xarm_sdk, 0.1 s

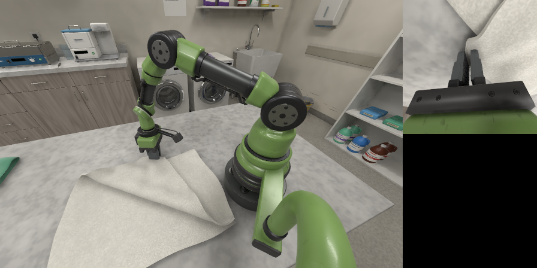R 350 43 16, -3 8 -100, -41 91 9, 8. Camera 36 303 417, 33 -70 -63, -91 -42 0
arm.set_servo_cartesian([349.9, 43.0, 16.1, 175.1, 0.4, -156.0])
arm.set_gripper_position(69)

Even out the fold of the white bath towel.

arm.set_servo_cartesian([346.7, 47.4, 16.1, 175.2, 0.3, -156.1])
arm.set_gripper_position(25)
